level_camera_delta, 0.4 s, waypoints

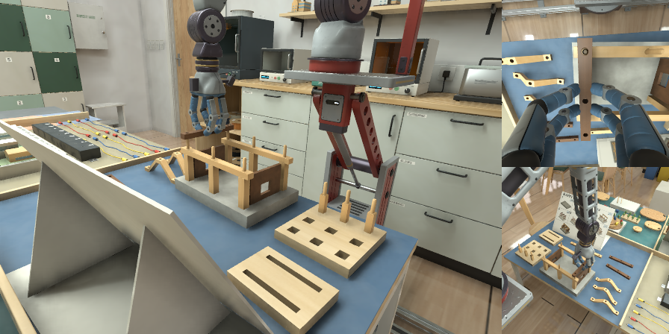R -110 193 780, 0 100 0, 73 0 -68, 11, tips 18 -13 146, 18 14 146, -18 13 146, -18 -14 146. Base. Camera 356, 1 36 93, 100 -3 0

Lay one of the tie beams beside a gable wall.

R500504500500500500489t500525486i500464478m500464478r500534480
